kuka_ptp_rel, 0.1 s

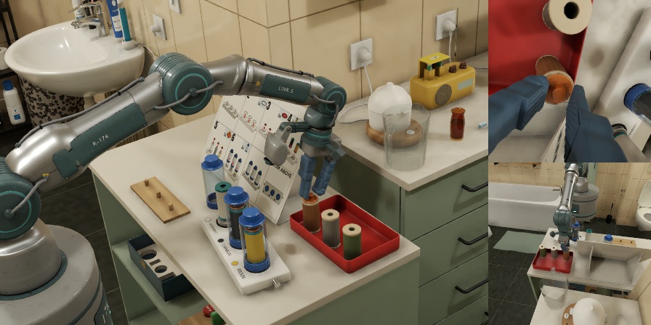R joints -23 69 49 1 77 -85, 657 270 898, -25 -8 -96, -92 -29 26, 24. Torso joints 245. Base. Camera 394 -1164 1838, 7 86 -50, 99 -14 -10

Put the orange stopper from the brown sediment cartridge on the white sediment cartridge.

PTP_REL {A1 -0.03, A2 0.30, A3 -0.39, A4 0.00, A5 0.09, A6 0.03}
